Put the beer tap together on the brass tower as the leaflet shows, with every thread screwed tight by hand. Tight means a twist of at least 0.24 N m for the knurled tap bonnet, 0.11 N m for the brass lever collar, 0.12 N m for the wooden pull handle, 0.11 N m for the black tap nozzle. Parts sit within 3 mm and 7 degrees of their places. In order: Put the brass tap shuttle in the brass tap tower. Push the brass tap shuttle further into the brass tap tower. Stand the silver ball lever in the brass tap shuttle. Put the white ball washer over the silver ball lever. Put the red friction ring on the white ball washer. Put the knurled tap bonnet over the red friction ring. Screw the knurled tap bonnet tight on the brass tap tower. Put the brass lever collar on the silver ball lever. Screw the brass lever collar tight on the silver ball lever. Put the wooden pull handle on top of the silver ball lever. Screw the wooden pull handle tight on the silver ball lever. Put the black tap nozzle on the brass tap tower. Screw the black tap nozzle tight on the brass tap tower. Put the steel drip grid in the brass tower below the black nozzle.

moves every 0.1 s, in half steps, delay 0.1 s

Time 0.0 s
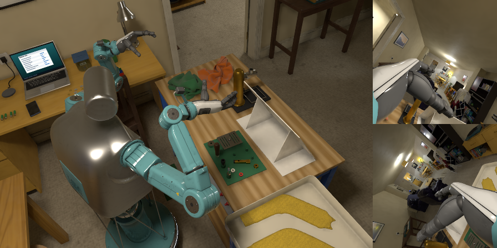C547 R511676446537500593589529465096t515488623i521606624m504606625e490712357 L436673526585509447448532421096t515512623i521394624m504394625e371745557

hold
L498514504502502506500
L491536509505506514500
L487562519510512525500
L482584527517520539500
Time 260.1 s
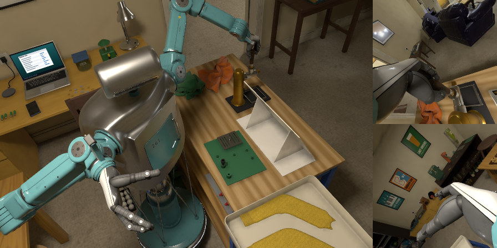C547 R466648325599500485486529405096t515488623i521606624m504606625e363674334 L560728567500600500432500426037t519479624i524427626m506427625e477648556

hold
L500484500e492502505
L500462498i499499500e479506511
L505450486497510492500e462520523
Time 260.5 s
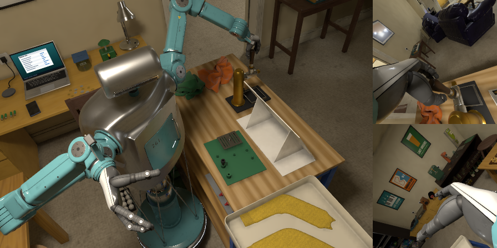C547 R466648325599500485486529405096t515488623i521606624m504606625e364674334 L560726568500600500432500427046t516484624i524424625m507422625e477648557

L510450469493522479500e450530530
L522460445492538467500e448534530
L532472422489552459500
L535484404487558457500
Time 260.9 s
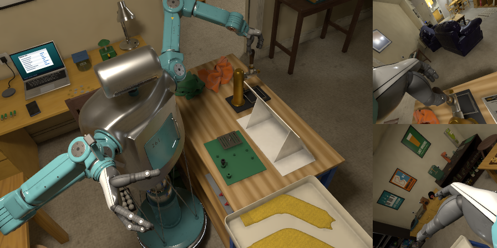C547 R466648325599500485486529405096t515488623i521606624m504606625e364674334 L563716561513599496422508438047t516484624i523423625m507423625e468653562

L535492398487560459500
L523506397486558465500
L508518396486558471500
L485530399486556477500
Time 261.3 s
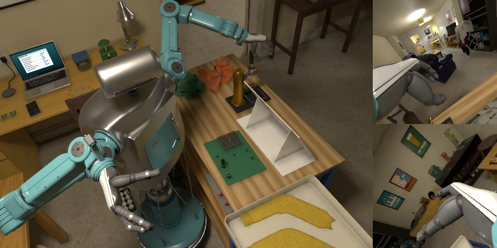C547 R466648325599500485486529405096t515488623i521606624m504606625e364674334 L571714539535591476408529473047t516484624i523423625m507423625e464663568

L467540405485554481500
L452550414485554487500
L443556424485552491500
L437560431482548497500
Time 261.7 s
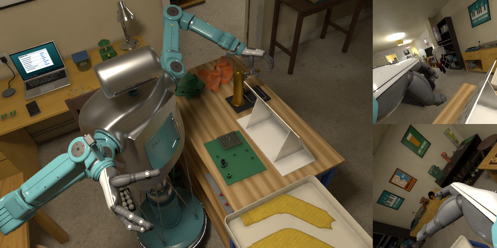C547 R466648325599500485486529405096t515488623i521606624m504606625e364674334 L565722518534582453409542507047t516484624i523423625m507423625e465668570

L435562435482544503500
L434568439481540509500
L436572441481536513500
L440574444481532517500
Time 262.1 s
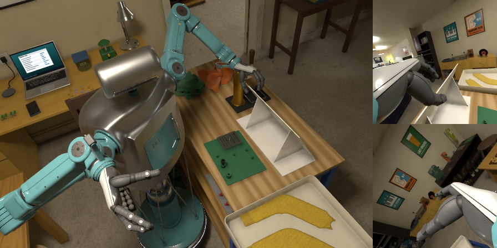C547 R466648325599500485486529405096t515488623i521606624m504606625e364674334 L552733505519575437415545528047t516484624i523423625m507423625e474668569

L440576446480528521500
L440578446478520522500
L442580448476512526500
L444584448476504528500
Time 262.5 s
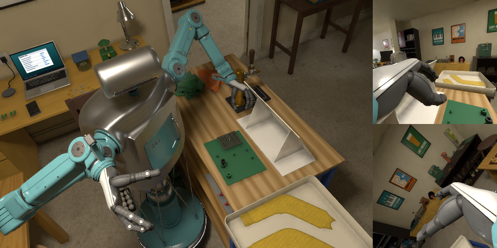C547 R466648325599500485486529405096t515488623i521606624m504606625e364674334 L537750491492564423417539541047t516484624i523423625m507423625e487678569

L443586450476498530500
L441588452478490530500
L439588453478480532500
L441588452479466535500
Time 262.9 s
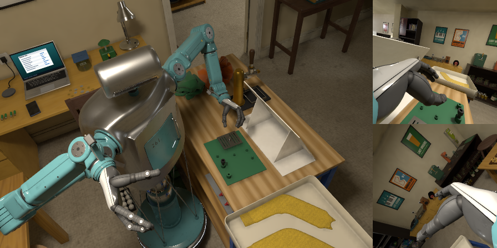C547 R466648325599500485486529405096t515488623i521606624m504606625e364674334 L524767480481545413410527533047t516484624i523423625m507423625e500695566

L443586452483454535500
L453584453490452529500
L467580456494454524500
L483564463497468516500
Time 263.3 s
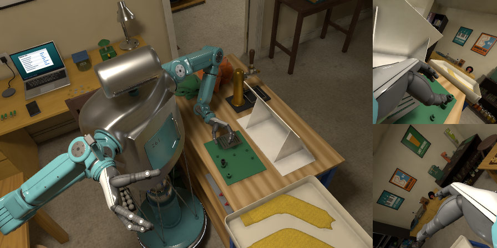C547 R466648325599500485486529405096t515488623i521606624m504606625e363674334 L513785469500530405400507503047t516484624i523423625m507423625e508720555

L496544472
L501524484500496502500
Le507508488
hold
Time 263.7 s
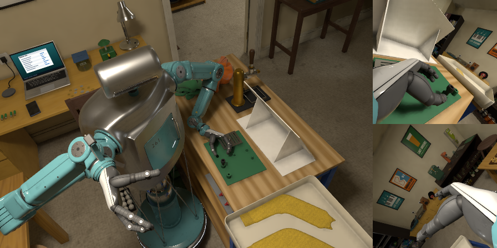C547 R466648325599500485486529405096t515488623i521606624m504606625e363674334 L512795463512529405401500488047t516484624i523423625m507423625e508734547

hold
hold
hold
Lt499501501i500498501m500502499
Lt499508501i498490502m499514492
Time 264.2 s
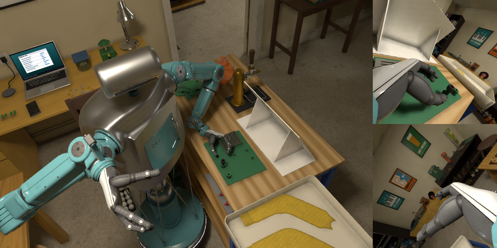C547 R466648325599500485486529405096t515488623i521606624m504606625e364674334 L512795463512529405401500488047t516484624i523423625m507423625e509734546

Lt499518501i495482501m498526477
Lt500521499i494480499m499530460
Lt500520498i494482497m501520458
Lt501513497i496489497m501508476
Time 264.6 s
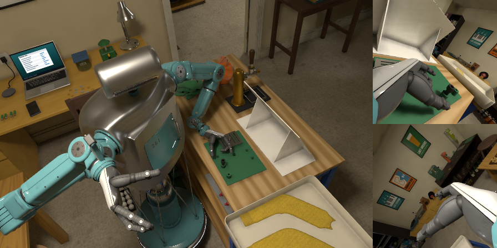C547 R466648325599500485486529405096t515488623i521606624m504606625e364674334 L512795463512529405401500488060t515503625i518403626m505453594e509734546

Lm501502491
Lm500500496
Lt500501500
hold
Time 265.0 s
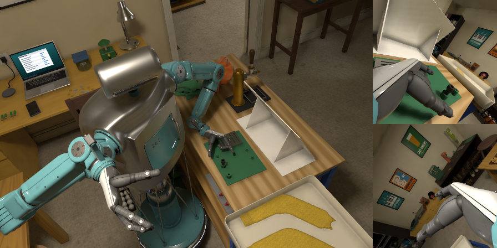C547 R466648325599500485486529405096t515488623i521606624m504606625e364674334 L512795463512529405401500488070t515512623i515398625m506457576e509734546

hold
hold
L501502492t500495501i500505500
L503504488t500490501i500510500
L503504488t500489501i500510500
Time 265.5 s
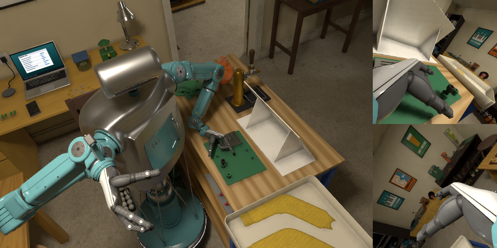C547 R466648325599500485486529405096t515488623i521606624m504606625e364674334 L512796463512529405401500488068t515512623i515400625m506456574e509735546

L501504490t500487501
L501504488t500487500i500507499
L501504488t500488500i500511500
L501504486502502500500t500489500i500512500
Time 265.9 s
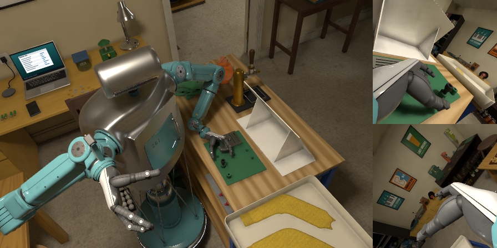C547 R466648325599500485486529405096t515488623i521606624m504606625e364674334 L512796460512529405401500488048t515496625i515411625m506456574e509736544

L501504484t500489500i500512500
L503504482t500490500i500511500
L504506478t500491500i500505500
L504508474t500502500
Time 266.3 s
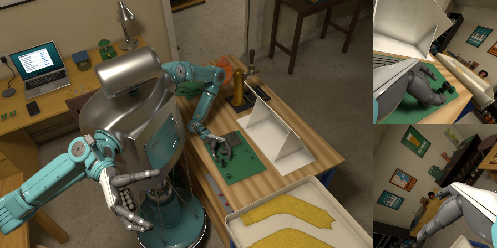C547 R466648325599500485486529405096t515488623i521606624m504606625e364674334 L512797457511530405401500488027t515483625i515426626m506456574e509738542

L502508474t500494499i500509498m500500499
L501506480t500499500i500502500m501500500
L501504488t500495499i500504499m501500500
Lt501487498i501510498m500500498
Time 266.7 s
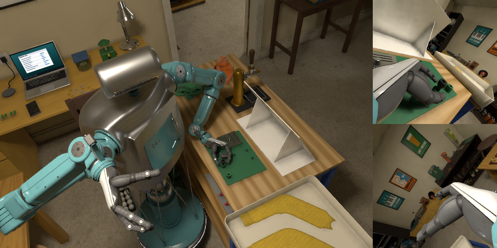C547 R466648325599500485486529405096t515488623i521606624m504606625e364674334 L513799452511530405401500488019t515478624i516433625m506457574e510741539

Lt500498500i500501500m499500500
L500500500t500501501i500496501m499500501
hold
Lm500500501
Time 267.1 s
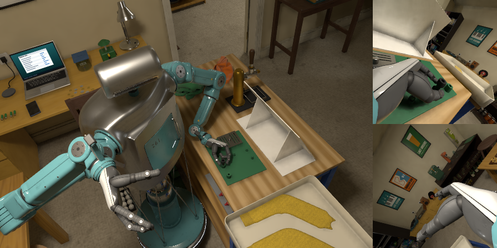C547 R466648325599500485486529405096t515488623i521606624m504606625e364674334 L513799451511530405401500488013t516474624i516434625m506457573e510741539

Lt500495500i499504500
Lt500494500i499504500
Lt500494500i500505500
Lt500495500i500505500
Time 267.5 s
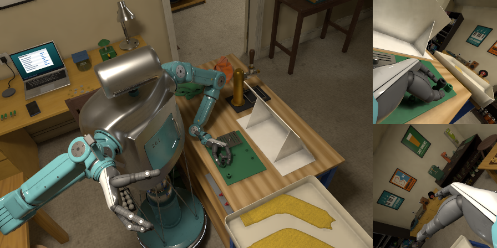C547 R466648325599500485486529405096t515488623i521606624m504606625e364674334 L513799451511530405401500488012t515472625i515433625m506457574e510741539

Lt499495500i500505500
Lt499495500i500505500
Lt499500500i501505500
Lt500501500i501505500
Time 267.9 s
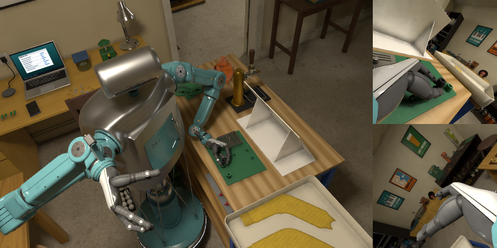C547 R466648325599500485486529405096t515488623i521606624m504606625e364674334 L513799451511530405401500488005t515468625i515439626m506457574e510741539

Li501505500
Lt500497499i500501499
Lt501490498i501505498m500500499
Lt501484495i501510496m500500497
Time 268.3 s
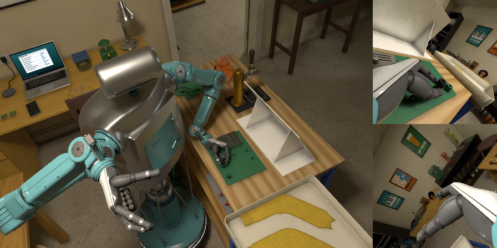C547 R466648325599500485486529405096t515488623i521606624m504606625e364674334 L513799451511530405401500488004t515469625i516443626m506457574e510741539

Lt502483495i502514495
Lt501485495m500500497
Lm500500497
Lm500500497
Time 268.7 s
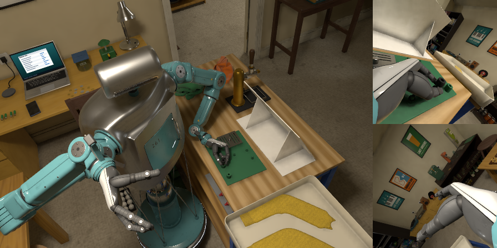C547 R466648325599500485486529405096t515488623i521606624m504606625e363674334 L513799451511530405401500488001t515466624i516443625m506456572e510741539

Lm500500497
hold
Lm500500497
hold
L502488500
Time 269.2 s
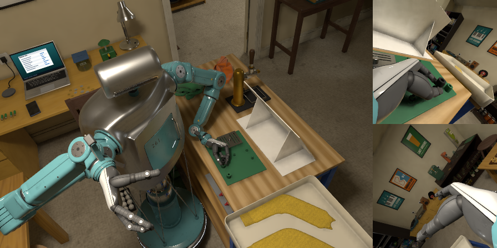C547 R466648325599500485486529405096t515488623i521606624m504606625e364674334 L513799451511530405401500488001t515466624i516443625m506456568e510741539

L502472500m500500497
L500456500
L500446500
L500450500m500499498
